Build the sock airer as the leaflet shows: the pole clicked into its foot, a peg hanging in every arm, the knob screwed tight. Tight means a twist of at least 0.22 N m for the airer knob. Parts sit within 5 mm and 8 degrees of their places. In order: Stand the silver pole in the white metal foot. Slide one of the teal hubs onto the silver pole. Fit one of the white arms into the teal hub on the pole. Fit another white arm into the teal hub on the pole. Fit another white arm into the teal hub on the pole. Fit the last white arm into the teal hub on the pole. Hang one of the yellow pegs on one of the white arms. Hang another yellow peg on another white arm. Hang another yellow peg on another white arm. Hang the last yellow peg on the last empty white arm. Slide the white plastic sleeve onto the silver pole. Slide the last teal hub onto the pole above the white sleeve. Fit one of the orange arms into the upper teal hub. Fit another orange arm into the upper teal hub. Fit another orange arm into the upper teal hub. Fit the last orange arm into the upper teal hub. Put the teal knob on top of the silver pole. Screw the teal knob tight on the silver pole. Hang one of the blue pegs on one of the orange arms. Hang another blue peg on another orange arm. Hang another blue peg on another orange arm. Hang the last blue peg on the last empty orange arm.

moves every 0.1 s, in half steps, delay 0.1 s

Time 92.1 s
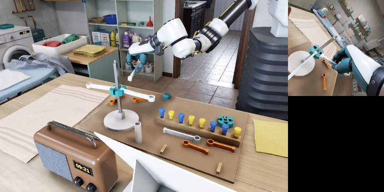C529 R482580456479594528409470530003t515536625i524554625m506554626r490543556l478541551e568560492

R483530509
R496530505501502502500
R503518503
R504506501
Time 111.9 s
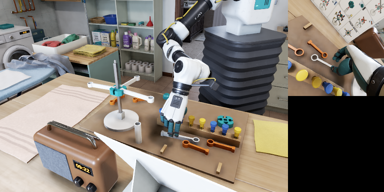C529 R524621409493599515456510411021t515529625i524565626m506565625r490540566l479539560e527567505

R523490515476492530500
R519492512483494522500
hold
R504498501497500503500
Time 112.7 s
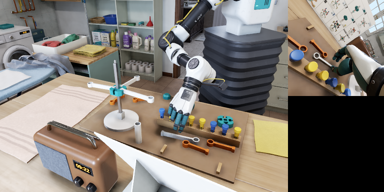C529 R527620411476597501460492409021t515529625i524565626m506565625r490540566l479539560e530572512

R496530501502498501500
R494540500
R497538497
R501534498
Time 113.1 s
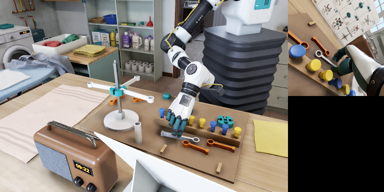C529 R525627411476597502461492408021t515529625i524565626m506565625r490540566l479539560e534576512

R502526501
R504514501
hold
R500506500500500500500
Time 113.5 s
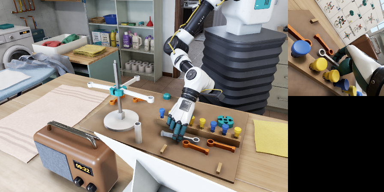C529 R526630411476597502461492408019t514530624i524565626m506565625r490540566l479539560e537578512

Rt502498500
hold
Rt502505500i500494500m500495500
Rt502504501
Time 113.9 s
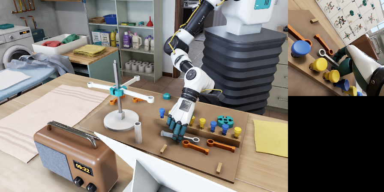C529 R526630411476597502461492408020t513529624i524564626m506564625r490540566l479539560e536578512

Ri500494500m500495500
R499506502t502506500i500493500m500495500
Rt502507500i500494500m500495500
Rt502508499i500493499m500494499
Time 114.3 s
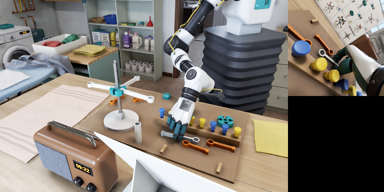C529 R526630411476597502461492408009t514532625i524556626m506557626r490540566l479539560e536578512

Rt501508499m500494500
Rt501505499m500499500
Rt502511497i499495498m500497498r500500498l500500499
R501504502t503517494i498492497m499495496r500500497l501500497
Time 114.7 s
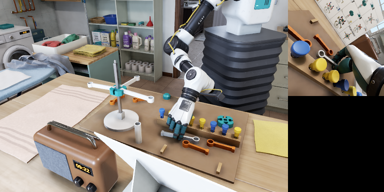C529 R526630411476597501461492408005t514535625i524553626m506555626r490540566l479539559e536578512

R501486502t503519494m499493496r500500497
R499466504t503518494i497491497m499492496r500500497l501501497
R493444502500506500500t502515495m500493497r500500497l501500497
R483434501499514496500t502512496i498492497m500494497r500500497l500500498
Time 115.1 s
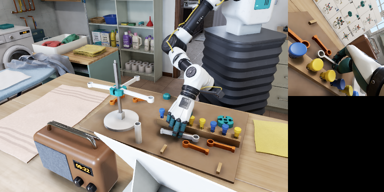C529 R525625411476597502459492409003t514536625i524553626m506555625r490540562l479540556e532574512

R453426496499530491500r500500497l500500498
R421420491497544489500r500501497l500500498
R396422485498556485500t503514495l500501498
R388430485499564483500t503516495m499493497r500501498l500501498
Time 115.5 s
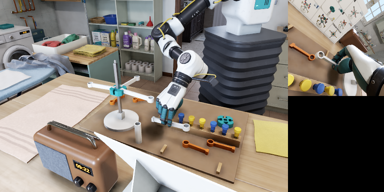C529 R510610410486599506435495424003t514536625i524553626m506555625r490540558l479540553e517555506

R393440486497566482500t503517494i498492497m499492496
R401446489496566484500t503518494r500501498l500501499
R402446491496564484500l500501499
R402448493496562484500i497491496r499501499
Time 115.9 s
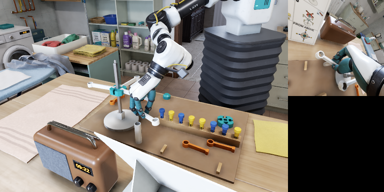C529 R489599407502600506408504462003t514536625i525553626m506555625r490541556l478541551e516547496

R407454495498552487500
R420464494499540491500
R432472496500528494500
R447478496499520496500
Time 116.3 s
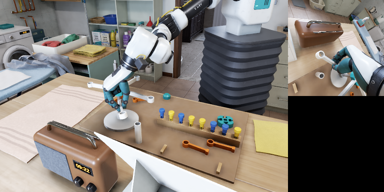C529 R472592405512599502401512492003t514536625i524553626m506555625r490542556l478542551e524548482

R465484498501512498500
R487492500
hold
Rt503514495i498492497m500493497r500502499
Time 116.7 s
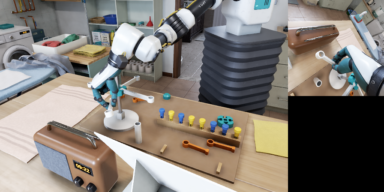C529 R467590405514599502401514497003t514536625i524553626m506555625r490542556l478542551e528547475

Rt503513496i498493498m500494497
R503496503499500502500
hold
B499499500
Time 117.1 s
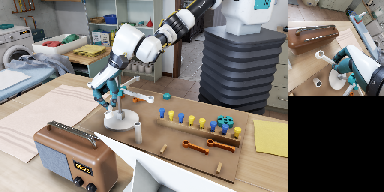C529 R467590405513599502401513497003t514536625i523553626m506555625r490543555l478542551e528547475

B496496501
B491490502
B486484504
B481479505
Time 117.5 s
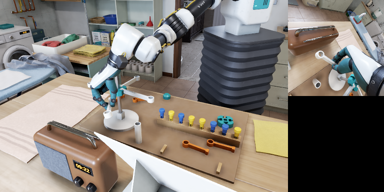C529 R464590405512599502401512496003t514536625i523553626m506555625r490543555l478542551e524547476

B477476506
B475473507
B475473507
B476474506
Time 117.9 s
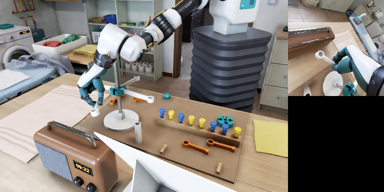C529 R452590409513599502401513495003t514536625i523553626m506555625r490543555l478542551e512547481

R508494502 B479477506
B482481505
B487486503
B493492502
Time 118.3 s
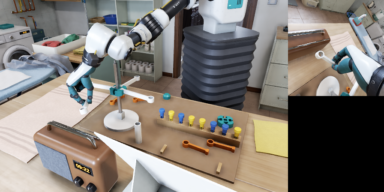C529 R444590412513599502401513493003t514536625i523553626m506555625r490543555l478542551e502547485

hold
hold
hold
hold
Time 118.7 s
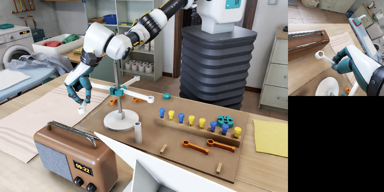C529 R444590411512599502401512493003t514536625i523553626m506555625r490543555l478542551e502547485

hold
R511480518499510498500
R526462531499524498500
R540446546497542495500
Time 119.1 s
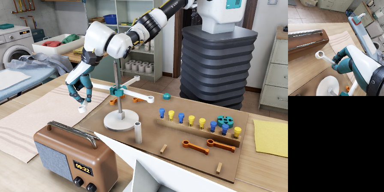C529 R446587414513599501401513500003t514536625i523553626m506555625r490543555l478542551e499546488

R548444554499554491500t502515495i498492496m499493497
R548446556497556491500t502517494i498491496
R542460553499550491500
R535488544500540494500t503517494m500492496
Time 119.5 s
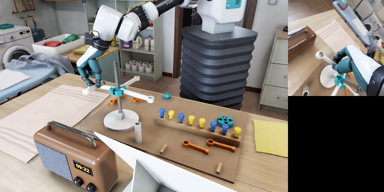C529 R455578423517598493408518535003t513536624i523553626m506555625r490543555l478542551e488535498

R528516532500528494500
R518532518
R508530509501504496500
R505520504501502498500t503515495i499492497m499493497
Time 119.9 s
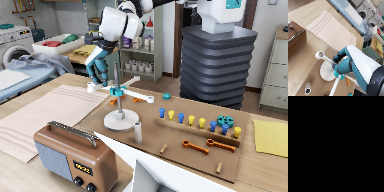C529 R458583427519598490414521546003t513536624i523553626m507555625r490543555l478542551e485530501

Rt503512496i499493497m499494497
Ri498493498
Ri498494498
Rt502513496
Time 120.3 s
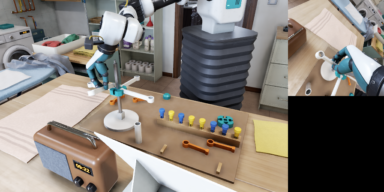C529 R458584426519598490414521547003t514535625i524553626m506554625r490543555l478542551e486532501

hold
R503498505
R505504504498504501500
R510510503495506503500
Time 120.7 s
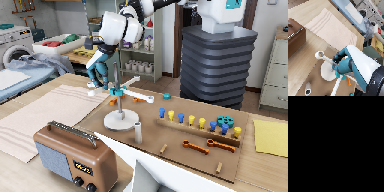C529 R458585426518598489415521548003t514535625i524553626m506554625r490543555l478542551e486532501

R510510503
R506508506499502502500
R505504506500502500500
R503500505
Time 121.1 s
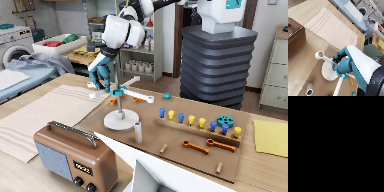C529 R459587426517598488416521549003t514535625i524553626m506554625r490543555l478542551e486533502

R503500505502500499500
R503500505505500497500
R501502504505500497500
R499502504507500496500t502514495i498492497
